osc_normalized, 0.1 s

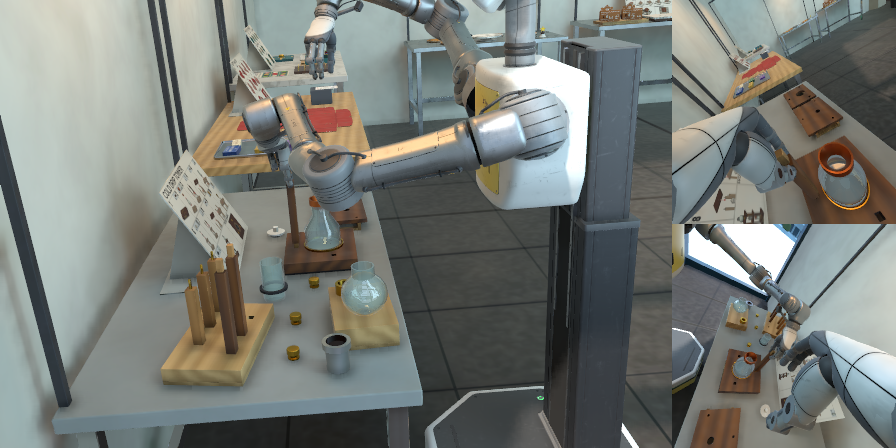R 463 -481 465, 0 0 -100, 45 89 0, 73, tips 11 6 134, 26 95 136, 7 95 136, -11 43 71. L 576 -263 224, -16 -6 -99, -4 100 -5, 5, tips 16 -35 134, 17 -65 135, 7 -49 68, -11 -47 60. Base. Camera 456 1425 727, 1 -94 -35, -100 2 -7

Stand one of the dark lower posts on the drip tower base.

[0.000, 0.000, 0.000, 0.000, 0.000, 0.000, -0.41, 0.000, 0.000, 0.000, 0.000, 0.000, 0.000, 0.000, 0.000, 0.000, 0.000, 0.000, 0.000, 0.001, -0.001, -0.018, 0.000, 0.003, 0.012, 1.00, 0.000, 0.000, 0.000, 0.000, 0.000, 0.000, 0.000, 0.000, 0.000, 0.000, 0.000, 0.000, 0.000, 0.000, 0.000]
